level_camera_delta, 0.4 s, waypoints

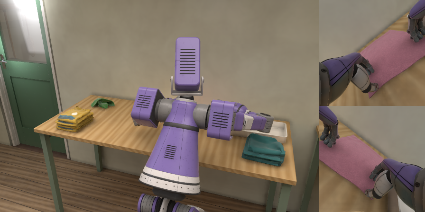R 375 854 1627, 2 100 3, 33 -3 94, 35, tips 15 22 124, 21 71 126, 4 72 126, -13 72 122. L 198 855 1705, 2 100 3, -43 4 -90, 34, tips 15 -22 124, 21 -71 125, 4 -72 125, -13 -72 122. Base. Camera 879, -1 39 92, 100 1 0

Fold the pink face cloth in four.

R501513501500500500501t500500500i500500500m500500500r500500500 L500513503500500500499t500500500i500499500m500500500r500500500 B500500500
